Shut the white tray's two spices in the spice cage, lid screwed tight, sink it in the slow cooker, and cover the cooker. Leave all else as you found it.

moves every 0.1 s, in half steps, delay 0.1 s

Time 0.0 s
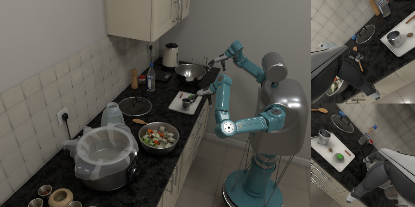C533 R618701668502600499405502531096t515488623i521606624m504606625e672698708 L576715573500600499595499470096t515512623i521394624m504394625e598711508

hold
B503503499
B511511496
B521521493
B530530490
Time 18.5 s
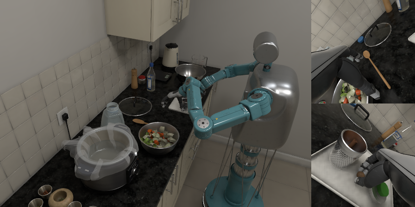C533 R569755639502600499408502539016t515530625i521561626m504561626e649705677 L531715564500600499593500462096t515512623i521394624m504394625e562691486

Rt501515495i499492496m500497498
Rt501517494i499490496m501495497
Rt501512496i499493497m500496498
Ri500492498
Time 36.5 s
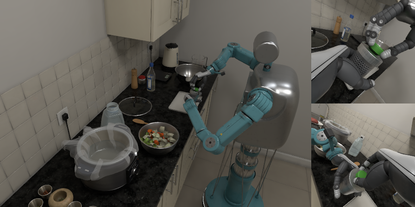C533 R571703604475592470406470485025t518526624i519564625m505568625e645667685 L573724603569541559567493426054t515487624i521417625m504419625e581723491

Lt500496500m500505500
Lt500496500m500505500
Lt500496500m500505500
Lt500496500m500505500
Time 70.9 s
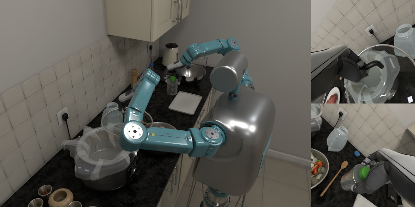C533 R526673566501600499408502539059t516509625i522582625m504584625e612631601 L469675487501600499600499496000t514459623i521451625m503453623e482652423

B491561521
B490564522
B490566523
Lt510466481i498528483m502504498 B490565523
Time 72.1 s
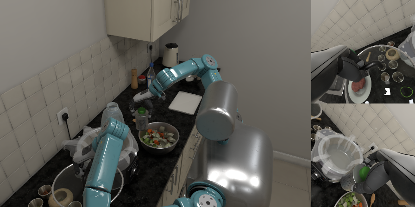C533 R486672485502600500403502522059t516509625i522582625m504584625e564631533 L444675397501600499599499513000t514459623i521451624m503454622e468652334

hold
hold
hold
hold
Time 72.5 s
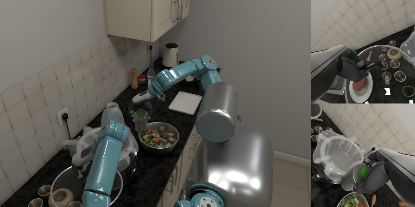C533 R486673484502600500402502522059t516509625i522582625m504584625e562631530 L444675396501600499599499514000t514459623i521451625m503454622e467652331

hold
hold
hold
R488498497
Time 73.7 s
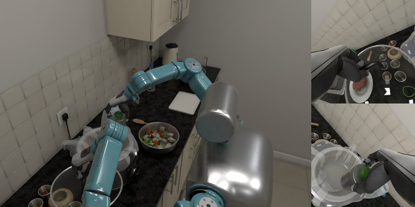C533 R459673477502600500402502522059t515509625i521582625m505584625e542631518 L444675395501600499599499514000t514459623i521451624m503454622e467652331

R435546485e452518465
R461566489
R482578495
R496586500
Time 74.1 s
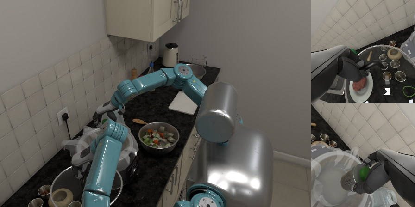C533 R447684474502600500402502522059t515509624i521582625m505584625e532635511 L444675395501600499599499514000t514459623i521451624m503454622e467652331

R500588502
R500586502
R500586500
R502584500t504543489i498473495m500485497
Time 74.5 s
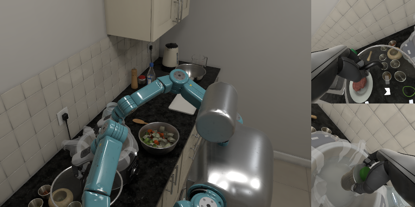C533 R446703475502600500402502522059t515509624i521582625m505584625e529643513 L444675395501600499599499514000t514459623i521451624m503454622e467652331

R502580498
R502566500
R502552500 Lt511466481m502507495
R502542500
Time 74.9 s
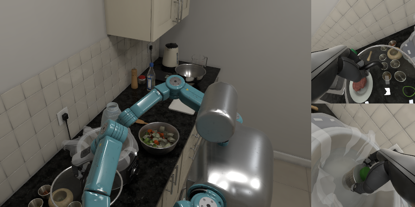C533 R446719475502600500402502522059t516509625i520583625m504584625e526651514 L444675395501600499599499514000t514459623i521451624m503454622e467652331

R500536500
R500532500 Li498529482
R502526500t502533494i500479497m501489498e494508496
R502516500t500512500i500493500m500496500
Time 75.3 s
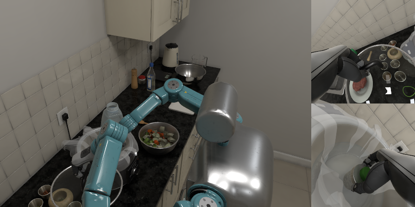C533 R446726474502600500402502522059t516509625i520583625m504584625e525656513 L444675395501600499599499514000t515459623i521451624m505454622e467652331

Rt500499500i500501500m500501500
Rt500499500
Rt500499500i499502500m500502500
Rt500499500i499502500m500502500
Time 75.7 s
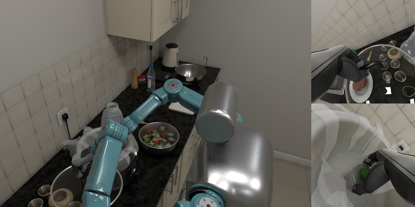C533 R446728474501600500402501522064t516506625i521584625m504586625e525656513 L444675395501600499599499514000t515459623i521451624m505454622e467652331

Rt500495499i500506500m500506500
Rt500491499i501510500m500509500
Rt500494500i501507500m500506500
Rt500498500i501502500m500502500
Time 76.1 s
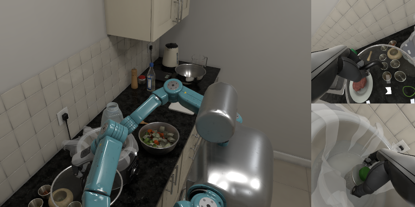C533 R446728475502600500402502522077t515500624i521592625m504593625e525656513 L444675395501600499599499514000t515459623i521451624m505454622e467652331

Rt500502500m500498500
hold
Rt500502500
hold
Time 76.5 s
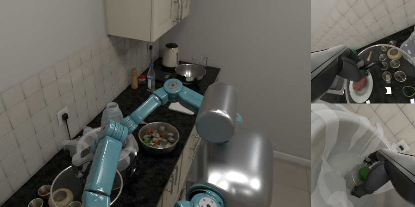C533 R446728475502600500402502522076t515501624i521592625m504592625e525656513 L444675395501600499599499514000t515459623i521451624m505454622e467652331

hold
R500486500
R502468500
R502446500
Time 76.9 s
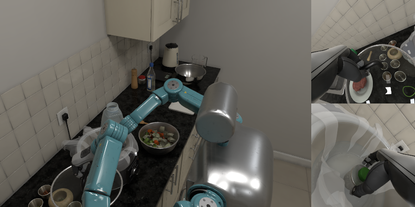C533 R446726475502600500402502522075t516502624i521592625m504592625e525656513 L444675395501600499599499514000t515459623i521451624m505454622e467652331

R500432498
R500424498
R502420498 L500496502
R502420500 L501496514500504500500e500490506
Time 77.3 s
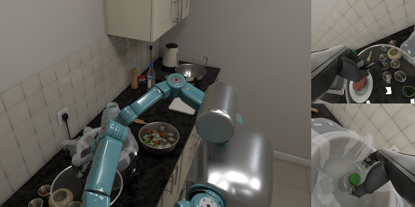C533 R446711474501600500402501522075t516502624i521592625m504592625e527649513 L444675395501600499599499514000t515459623i521451624m505454622e467652331

R502420502 L502498532500506500500e499480514
R513422511 L502500552502510498500e500466524
R531426522 L503500570504514498500e499462536
R553440538 L502498584504518498500e496466550
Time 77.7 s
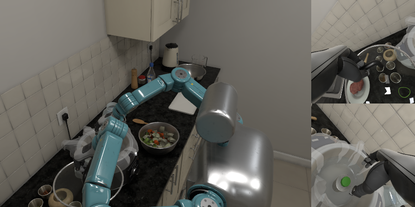C533 R448695476501600500402501522075t516502624i521592625m504592625e530641514 L444676403502600500600498508000t515459623i521451624m505454622e467649334

R575458549 L501502592504520498500e492482562
R584466554 L501504594504520498500e491490568
R584466554 L501504594504520498500
R584466554 L501504594504520500500
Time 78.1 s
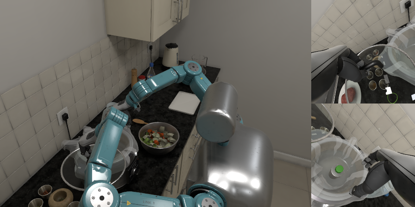C533 R463686486501600500402501522075t516502624i521592625m504592625e544636524 L444677423504600502600496494000t516459623i521451624m505454622e466644347

R584466556 L499504592504520500500
R584464556 L499504594504520498500
R584464554 L501500594506520498500
R577470550e581512524 L501502594506520498500m500506496e509504569
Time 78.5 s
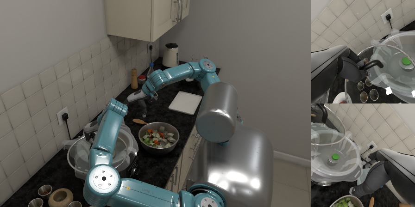C533 R481678497501600500402501522075t516502624i521592625m504592625e563638533 L444679443506600503598495479000t516459623i521451624m505454622e465645362

R563474543 L501504592504520498500e513504569
R546480529 L500510586504518500500e513510565
R531486520 L500518578504516500500e514516561
R515492509 L501528564504510500500e512518553
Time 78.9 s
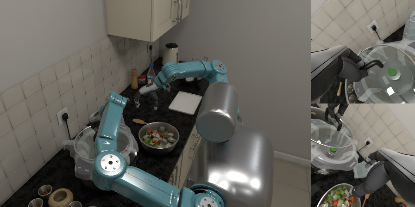C533 R493673505501600500402501522075t516502624i521592625m504592625e578641537 L444681462507600505594495466000t516459623i521451624m507454622e468647377

L502538550502506500500e511520543
L499534536
L500526522
L501510510
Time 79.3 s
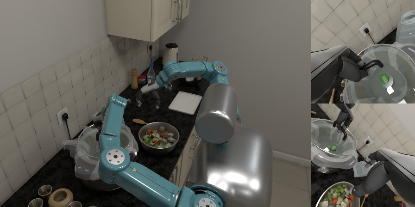C533 R494673506502600500402502522075t516502624i521592625m504592625e580642538 L444689472508600505592494462000t516459623i521451624m507454622e470651387

hold
hold
hold
hold
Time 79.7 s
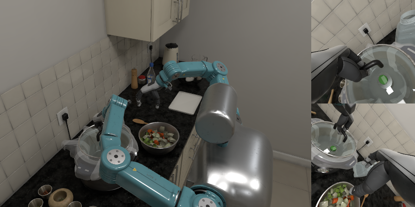C533 R494672506502600500402502522075t516502624i521592625m504592625e579642538 L445690472508600506592495462000t516459623i521451624m507454622e470652388

hold
R502500500 L500496498
L500498498
hold
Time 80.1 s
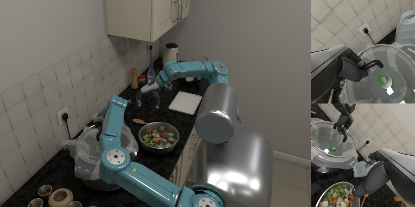C533 R494673506502600500402502522075t516502624i521592625m504592625e579642538 L445690472508600506593495462000t516459623i521451624m507454622e470652388

hold
hold
L500506502500500498500
L498516504498500498500
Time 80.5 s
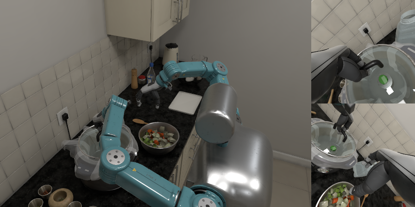C533 R494673506502600500402502522075t516502624i521592625m504592625e580642538 L445690472508600506593495462000t516459623i521451624m507454622e470652387

L498522502
L498518500498500500500
L500514500
L500516500t507474487i498522488m498505497
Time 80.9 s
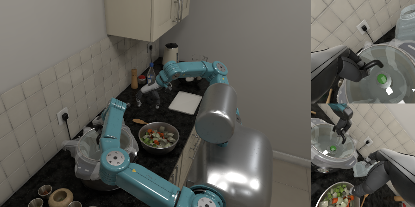C533 R494673506502600500402502522075t516502624i521592625m504592625e580642538 L444695473509600504592493463000t516459623i521451624m507454622e470655388

L502510500t502491497i499508497m499501499
Lt500501500i500499500m500499500
Lt501501500m502498500
Lt501502500i500499499m501498500
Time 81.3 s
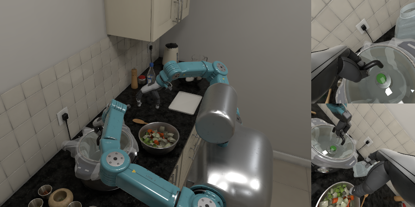C533 R495673506501600500402501522075t516502624i521592625m504592625e580642538 L444697473509600504592494462000t516460623i521449625m506454622e470656388

Lt500502500i500499499m501497500
Lt499506500i500492500m501491501
Lt499512501i500486501m500488502
Lt499517501i500482501m500483503
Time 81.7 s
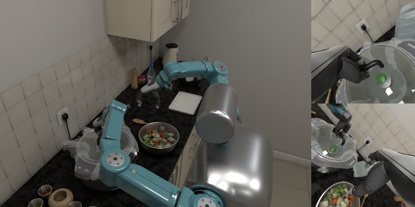C533 R495673506502600500402502522075t516502624i521592625m504592625e580642538 L444697473509600504592493462003t516464623i521445624m507448622e470656388

Lt499520501i500480501m499483502
Li500484500m500482501
Lt500508500m498486501
hold
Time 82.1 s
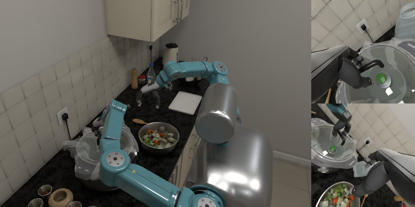C533 R495673506502600500402502522075t516502624i521592625m504592625e580642538 L444697473509600504592493462044t515484624i521423625m506427625e470656388

hold
Lm499499500
hold
hold
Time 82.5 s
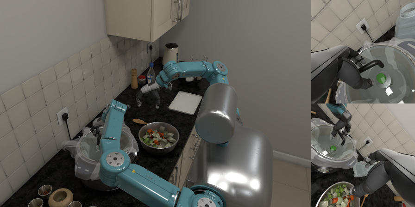C533 R495673506502600500402502522075t516502624i521592625m504592625e580642538 L444697473509600504592493462050t515486624i521421625m504421626e470656388

hold
L500484500
L500466500
L500448498
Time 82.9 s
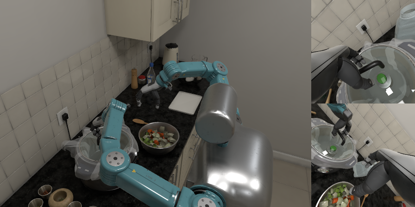C533 R494673506502600500402502522075t516502624i521592625m504592625e580642538 L444695473509600504592493462050t515486624i521421625m504421625e470655388

L501438490
L504438466
L506448440e486466445
L510464418
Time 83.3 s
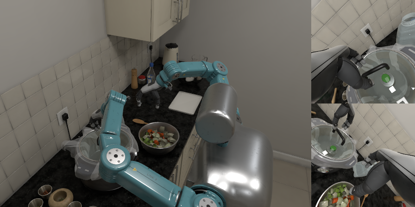C533 R495673506501600500402502522075t516502624i521592625m504592625e580642538 L445683468509600504592494462050t515486624i521421625m504421625e470650386

L513474407
L513480403
L513480403
L513480401
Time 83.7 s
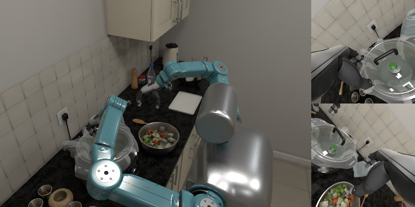C533 R494673506501600500402502522075t516502624i521592625m504592625e580642538 L447677449508600505592494462050t515486624i521421625m504421625e466646368

L511482401e501494408
L511482401498500498500
L513482401
L513482407
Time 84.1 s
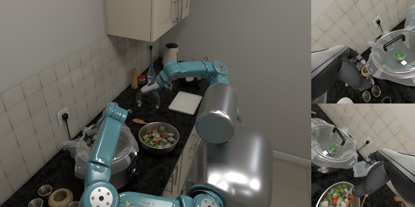C533 R495673506501600500402502522075t516502624i521592625m504592625e580642538 L450673428509600505593494463050t515486624i521421625m504421625e465646348

L512484419
L508488438
L505492460
L501496480
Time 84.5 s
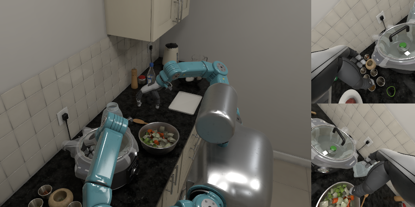C533 R495672506501600500402501522075t516502624i521592625m504592625e580642538 L452670412509600505592494462050t515486624i521421625m504421625e468647333

L500498494
hold
hold
hold
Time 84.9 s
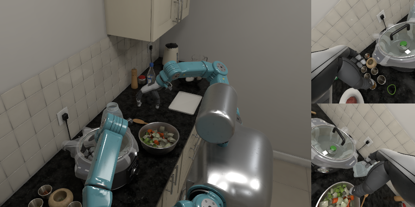C533 R495673506501600500402502522075t516502624i521592625m504592625e580642538 L452669411509599504592493463050t515486624i521421625m504421625e469647331

hold
hold
hold
hold
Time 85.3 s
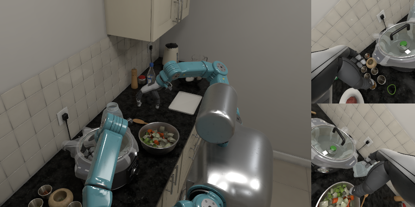C533 R495673506502600500402502522075t516502624i521592625m504592625e580642538 L452669411509599504592493463050t515486624i521421625m504421625e469647331

hold
hold
hold
hold
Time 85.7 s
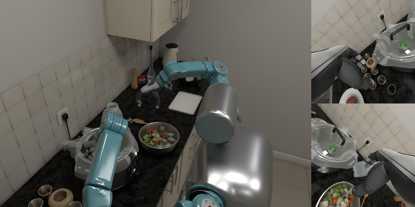C533 R495673506502600500402502522075t516502624i521592625m504592625e580642538 L452669411509599504592493463050t515486624i521421625m504421625e469647331

hold
hold
hold
hold
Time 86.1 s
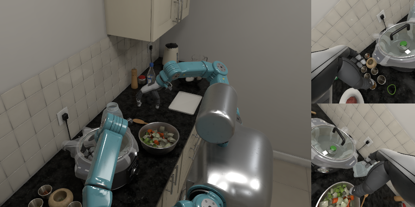C533 R495673506502600500402502522075t516502624i521592625m504592625e580642538 L452669411509599504592493463050t515486624i521421625m504421625e469647331

hold
hold
hold
hold
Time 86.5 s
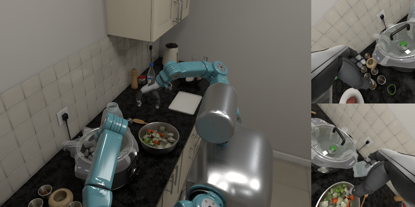C533 R495673506502600500402502522075t516502624i521592625m504592625e580642538 L452669411509599504592493463050t515486624i521421625m504421625e469647331

done
